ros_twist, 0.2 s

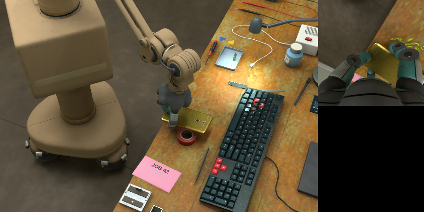R 252 -589 60, -14 14 -98, 68 -71 -20, 59, tips 0 -12 119, 46 27 122, -47 27 122. Camera -65 -1401 1080, 21 62 -75, 94 -35 -2

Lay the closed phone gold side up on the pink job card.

twist: {linear: {x: -0.074, y: -0.075, z: 0.000}, angular: {x: 0.01, y: 0.03, z: -0.02}}
gripper: {position: 0.044}
thumb: {thumb_x: 0.000, thumb_y: 0.000, thumb_z: 0.000}
index: {index_x: 0.000, index_y: 0.000, index_z: 0.000}
middle: {middle_x: 0.000, middle_y: 0.000, middle_z: 0.000}
